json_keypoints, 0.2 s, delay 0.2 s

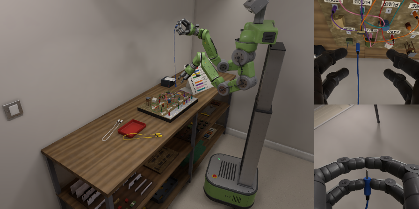R 579 52 688, 67 66 34, 14 -56 82, 0, tips 18 -7 129, 18 4 129, -18 12 130, -18 -11 130. L 529 14 253, 56 -12 -82, 20 98 0, 59, tips 18 38 146, 18 -38 147, -18 -37 147, -18 38 147. Base. Camera 55 1694 921, 34 -82 -47, -92 -39 0
{"right": {"points": [499.4, -27.6, 646.8, 578.1, 57.5, 679.6, 580.9, 46.3, 695.9], "thumb": [18.4, -7.2, 129.5], "index": [18.4, 3.6, 129.4], "middle": [-18.4, 11.9, 129.7], "ring": [-18.4, -10.9, 129.9]}, "left": {"points": [461.2, 27.8, 351.4, 536.6, 52.6, 253.0, 520.5, -25.1, 253.2], "thumb": [18.3, 37.7, 146.4], "index": [18.4, -37.7, 146.7], "middle": [-18.4, -37.5, 146.6], "ring": [-18.4, 37.5, 146.5]}, "base": [0.0, 0.0, 0.000]}

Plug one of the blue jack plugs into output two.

{"right": {"points": [499.6, -27.7, 646.7, 578.3, 57.3, 679.5, 581.0, 46.1, 695.8], "thumb": [18.4, -1.6, 125.9], "index": [18.4, -6.9, 122.5], "middle": [-18.4, 1.1, 124.0], "ring": [-18.4, 0.5, 123.1]}, "left": {"points": [461.3, 27.7, 351.4, 536.7, 52.9, 253.0, 520.5, -25.4, 253.1], "thumb": [18.3, 37.9, 146.4], "index": [18.4, -37.6, 146.6], "middle": [-18.4, -37.8, 146.6], "ring": [-18.4, 37.9, 146.6]}, "base": [1.6, 4.3, -0.004]}
